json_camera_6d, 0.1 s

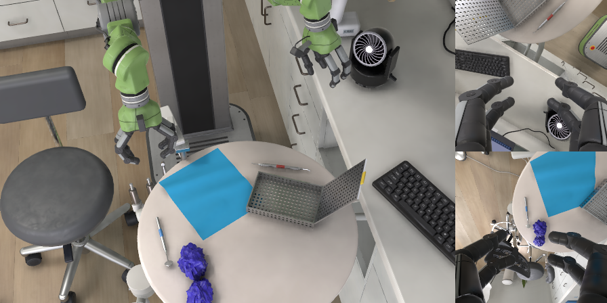R -179 10 1358, 11 80 59, 97 -22 10, 58, tips 18 -43 145, 18 31 132, -18 31 132, -18 -31 132. L 249 -195 1465, 27 66 71, -59 -47 66, 61, tips 18 43 147, 18 -34 147, -18 -34 147, -18 35 147. Camera 1345, -5 -60 -80
{"right": {"position": [-0.179, 0.010, 1.358], "rotation": [-0.213, -0.563, 0.798, 0.970, -0.218, 0.105], "gripper": 0.058, "thumb": [0.018, -0.043, 0.145], "index": [0.018, 0.031, 0.132], "middle": [-0.018, 0.031, 0.132], "ring": [-0.018, -0.031, 0.132]}, "left": {"position": [0.249, -0.195, 1.465], "rotation": [-0.765, 0.590, -0.259, -0.586, -0.471, 0.659], "gripper": 0.061, "thumb": [0.018, 0.043, 0.147], "index": [0.018, -0.034, 0.147], "middle": [-0.018, -0.034, 0.147], "ring": [-0.018, 0.035, 0.147]}}

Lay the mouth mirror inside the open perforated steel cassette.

{"right": {"position": [-0.178, 0.036, 1.344], "rotation": [-0.217, -0.490, 0.844, 0.966, -0.233, 0.113], "gripper": 0.041, "thumb": [0.018, -0.033, 0.133], "index": [0.018, 0.021, 0.131], "middle": [-0.018, 0.021, 0.131], "ring": [-0.018, -0.021, 0.131]}, "left": {"position": [0.239, -0.191, 1.462], "rotation": [-0.897, 0.431, -0.097, -0.347, -0.551, 0.759], "gripper": 0.043, "thumb": [0.018, 0.034, 0.147], "index": [0.018, -0.022, 0.147], "middle": [-0.018, -0.022, 0.147], "ring": [-0.018, 0.022, 0.147]}}
